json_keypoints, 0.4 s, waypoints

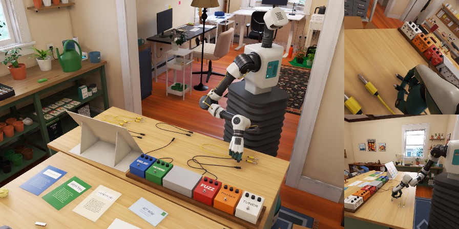R 323 -395 22, 0 0 -100, 78 -62 0, 1, tips 18 35 106, 18 56 108, 7 45 63, -10 42 56, -22 42 51. Base. Camera 1379 -1299 1051, -80 37 -48, 42 91 0
{"arm": {"points": [322.8, -395.1, 141.6, 314.5, -388.9, 21.6, 330.7, -401.8, 21.6], "thumb": [17.9, 35.1, 106.3], "index": [18.5, 56.4, 108.1], "middle": [6.7, 45.0, 63.0], "ring": [-10.4, 42.1, 56.0], "little": [-22.0, 42.1, 51.2]}, "base": [0.0, 0.0, 0.000]}

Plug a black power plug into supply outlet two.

{"arm": {"points": [323.2, -397.4, 165.1, 315.2, -391.2, 45.1, 330.9, -403.9, 45.1], "thumb": [18.6, 41.6, 103.3], "index": [20.5, 49.4, 104.1], "middle": [6.7, 44.5, 63.6], "ring": [-10.7, 42.4, 55.7], "little": [-21.6, 42.1, 51.2]}, "base": [0.1, 0.0, 0.000]}
